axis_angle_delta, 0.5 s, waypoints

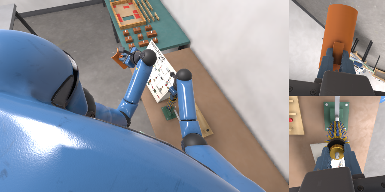R 501 57 1012, 0 0 -100, -88 47 0, 28. L 470 408 1200, 14 82 -56, -95 -5 -32, 17. Base. Camera 84 33 1747, 39 23 -89, 51 -86 0

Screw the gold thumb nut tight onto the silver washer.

right position: 0.0 0.0 0.0; rotation: -0.02 0.01 -1.00 0.5; gripper: 4.2
left position: 0.0 0.0 0.0; gripper: 1.0
base: 0.0 0.0 0.0
